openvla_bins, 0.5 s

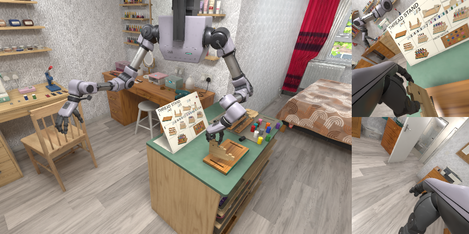R -571 51 1005, -2 87 49, -39 45 -80, 96, tips 15 -12 123, 26 105 124, 5 106 125, -16 106 122, -40 102 103. L 209 135 998, 5 91 42, 93 11 -36, 27, tips 15 -18 124, 23 -75 126, 5 -45 63, -12 -43 56, -28 -40 51. Base. Camera 1510, 2 -87 -49

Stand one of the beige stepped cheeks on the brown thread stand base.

128 128 128 128 128 128 255 128 128 128 128 128 128 128 128 128 128 128 128 128 128 128 121 139 144 124 162 158 31 129 129 129 129 127 128 128 128 128 128 128 128 128 128 128 128 128 128
